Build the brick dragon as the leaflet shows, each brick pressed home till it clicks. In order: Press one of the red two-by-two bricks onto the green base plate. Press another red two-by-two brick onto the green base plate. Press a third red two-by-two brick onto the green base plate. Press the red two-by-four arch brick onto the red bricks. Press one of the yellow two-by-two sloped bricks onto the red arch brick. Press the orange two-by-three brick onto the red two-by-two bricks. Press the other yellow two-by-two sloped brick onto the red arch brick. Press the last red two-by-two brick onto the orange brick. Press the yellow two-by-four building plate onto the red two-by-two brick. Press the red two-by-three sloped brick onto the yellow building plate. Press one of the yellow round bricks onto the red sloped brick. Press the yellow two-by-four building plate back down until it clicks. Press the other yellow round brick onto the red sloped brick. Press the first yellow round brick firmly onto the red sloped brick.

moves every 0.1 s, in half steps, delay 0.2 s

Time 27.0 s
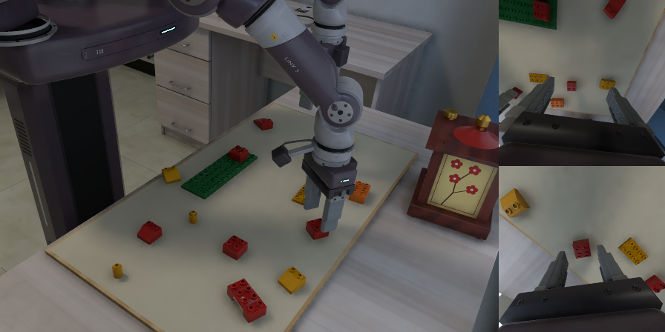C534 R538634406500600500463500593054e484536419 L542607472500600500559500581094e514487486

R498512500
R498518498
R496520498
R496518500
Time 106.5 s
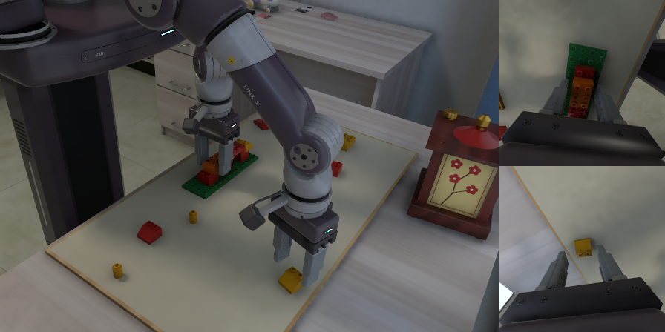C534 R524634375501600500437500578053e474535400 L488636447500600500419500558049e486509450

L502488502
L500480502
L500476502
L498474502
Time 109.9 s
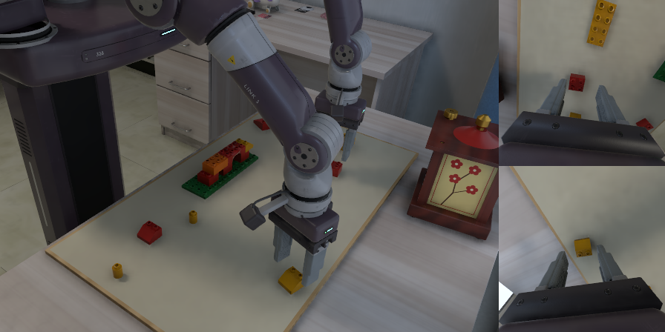C534 R524634375501600500437501578053e474535400 L553632456500600500411500545054e524514474

L498508502
hold
hold
R496502500 L498498500
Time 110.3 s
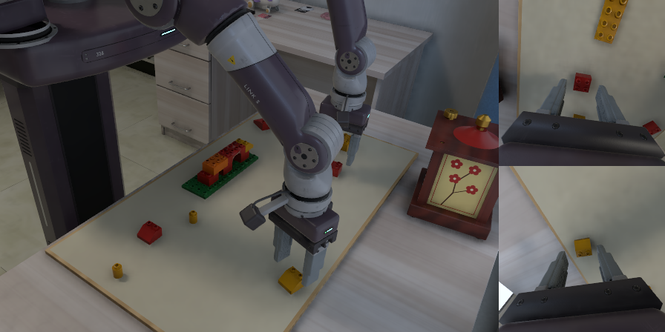C534 R524634375501600500437501578053e474535400 L554634457500600500411500545054e525516474

R496508500
R498512502
R498516504
R498520504500500502500
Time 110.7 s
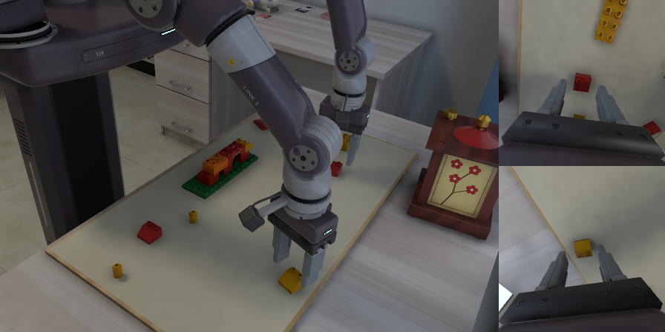C534 R524636375501600500437500578053e474536400 L554634457500600500411500545054e525516474

R496520502
R496518502
R494514502
R496508502
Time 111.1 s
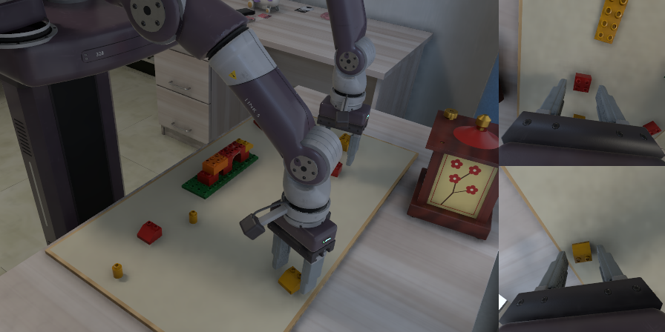C534 R524640375500600500437500578053e475541400 L554634457500600500411500545054e525516474

R496506502
hold
hold
R498498500500500500460
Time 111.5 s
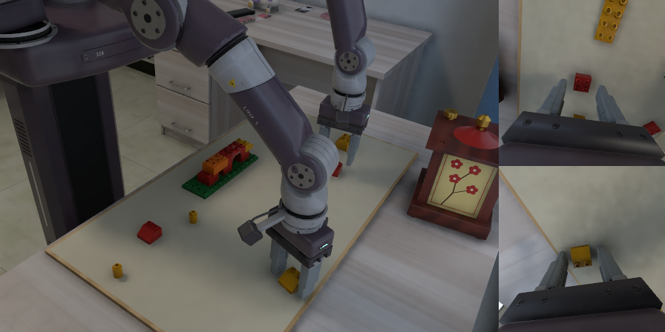C534 R523643376500600500437500578053e475542400 L554634457500600500411500545054e525516474

R498498500500500500460
R498498500500500500464
hold
hold
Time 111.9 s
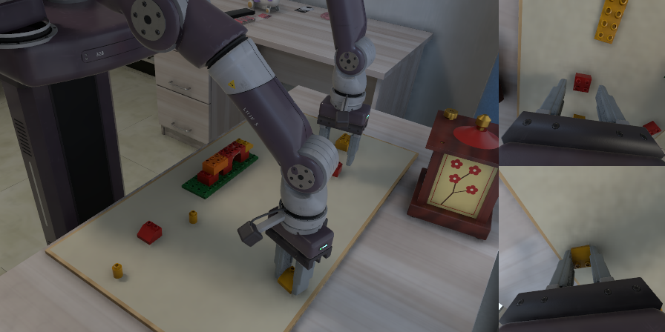C534 R524643375499600500437500578031e475542400 L554634457500600500411500545054e525516474

hold
R500488502
R500476500
R498462500
R496452500
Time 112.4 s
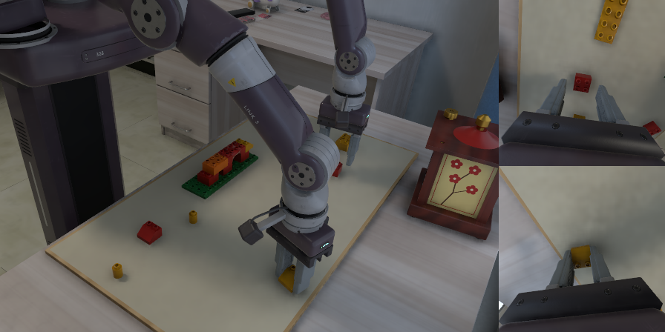C534 R524639375500600500437500578031e475540400 L554634457500600500411500545054e525516474

R494444506500506500500
R491444514500512500500
R491460524500522500500
R489480530502530502500
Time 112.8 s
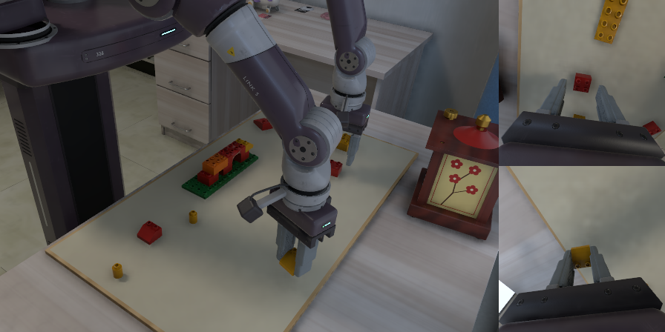C534 R523629377501600500441501581031e474529402 L554634457500600500411500545054e525516474

R488492534502532502500
R488498536500534500500
R484498535500534500500
R484494535502532500500
